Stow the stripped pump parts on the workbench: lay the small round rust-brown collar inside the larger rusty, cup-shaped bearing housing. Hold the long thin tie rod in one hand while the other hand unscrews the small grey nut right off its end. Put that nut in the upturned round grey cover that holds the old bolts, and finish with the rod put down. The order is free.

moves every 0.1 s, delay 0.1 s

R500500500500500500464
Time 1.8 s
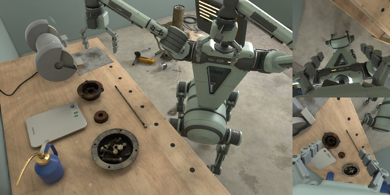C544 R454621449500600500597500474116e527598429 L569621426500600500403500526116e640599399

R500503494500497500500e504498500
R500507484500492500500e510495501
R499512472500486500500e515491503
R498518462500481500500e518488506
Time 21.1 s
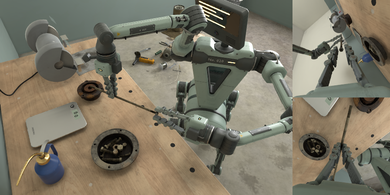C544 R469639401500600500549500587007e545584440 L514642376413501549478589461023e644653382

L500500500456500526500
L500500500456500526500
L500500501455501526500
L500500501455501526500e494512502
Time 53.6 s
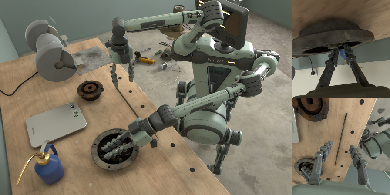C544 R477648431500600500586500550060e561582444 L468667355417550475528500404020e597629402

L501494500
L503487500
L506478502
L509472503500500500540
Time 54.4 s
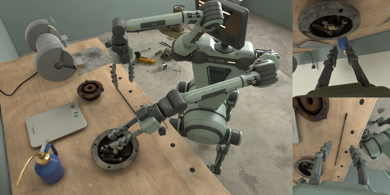C544 R477648431500600500586500550060e561582444 L477650357417550475529500404032e606616402

L522474505
L515483504
L507492502
hold
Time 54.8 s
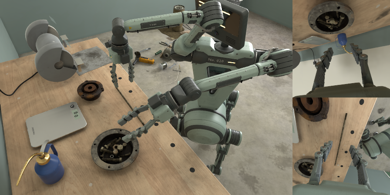C544 R477648431500600500586500550060e561582444 L485639359417550475529500404060e616605402

hold
hold
L500500500
hold
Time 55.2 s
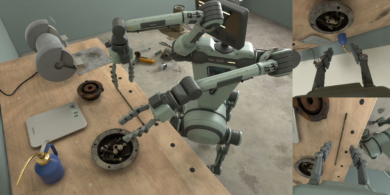C544 R477648431500600500586500550060e561582444 L485639359417550475529500404060e616605402

hold
hold
hold
hold
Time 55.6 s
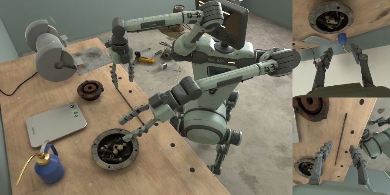C544 R477648431500600500586500550060e561582444 L485639359417550475529500404060e616605402

done
